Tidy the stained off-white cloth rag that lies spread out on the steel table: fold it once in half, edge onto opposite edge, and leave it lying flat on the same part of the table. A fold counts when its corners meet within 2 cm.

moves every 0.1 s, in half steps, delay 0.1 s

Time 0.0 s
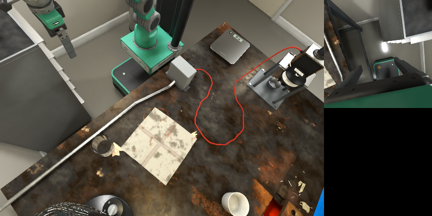C566 R426636361500600500430500571110e478608427

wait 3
Re505488505
R500502500e508478509
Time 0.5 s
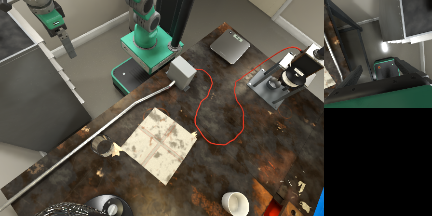C566 R426636361500600500430500571110e478608427

Re508472511
Re508472511
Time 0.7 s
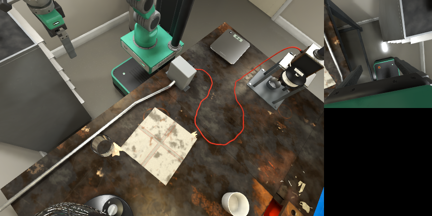C566 R426636361500600500430500571110e479606428

Re508468511
Re510462511
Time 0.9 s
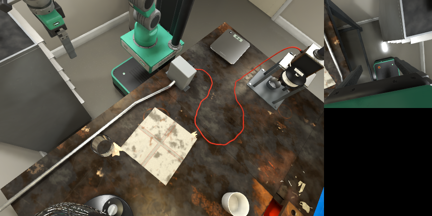C566 R426636361500600500430500571110e479603429

Re510458513
Re510456513
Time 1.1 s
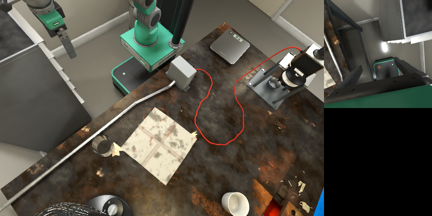C566 R426636361500600500430500571110e480600430

Re510454513
Re508452511
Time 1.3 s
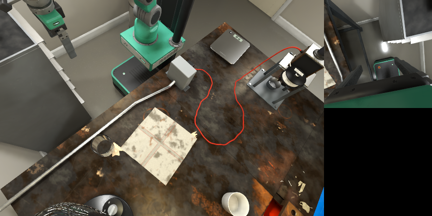C566 R426636361500600500430500571110e481595431

Re508452511
Re508454509
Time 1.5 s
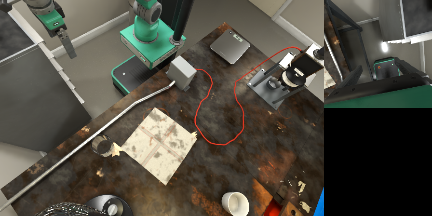C566 R426636361500600500430500571110e482591432

Re507456507
Re505458505
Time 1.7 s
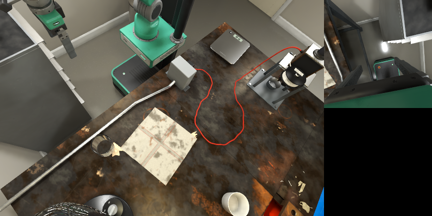C566 R426636361500600500430500571110e482586433

Re505460505
Re503462506
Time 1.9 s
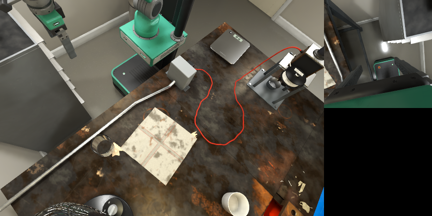C566 R426636361500600500430500571110e483582433

Re503464504
Re501466504
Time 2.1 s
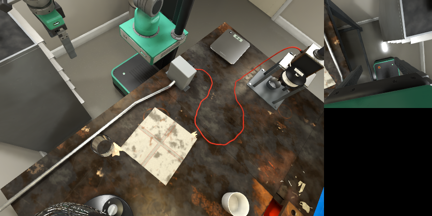C566 R426636361500600500430500571110e483578434

Re500466502
Re500466502
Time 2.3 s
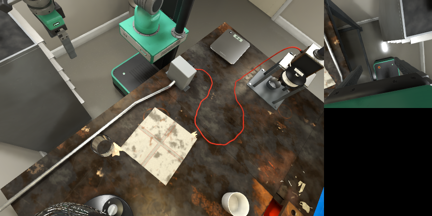C566 R426636361500600500430500571110e483575434

Re500466502
Re500466500
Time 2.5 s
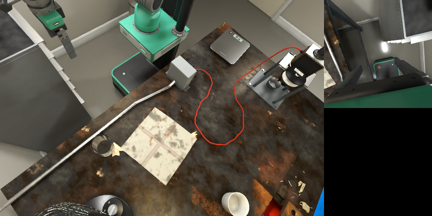C566 R426636361500600500430500571110e483572434

Re500466500
Re500468500
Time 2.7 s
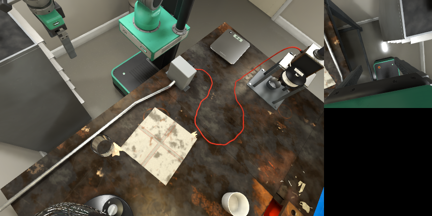C566 R426636361500600500430500571110e484568434

Re500470500
Re498470498
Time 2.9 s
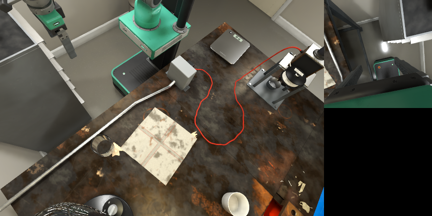C566 R426636361500600500430500571110e484565434

R500498500e498470498
Re498470498
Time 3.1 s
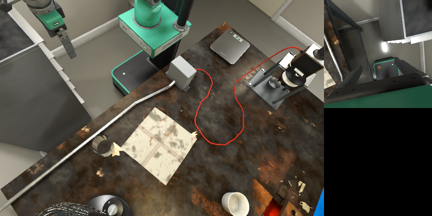C566 R426636361500600500430500571110e483562434

Re498472498
Re498472498
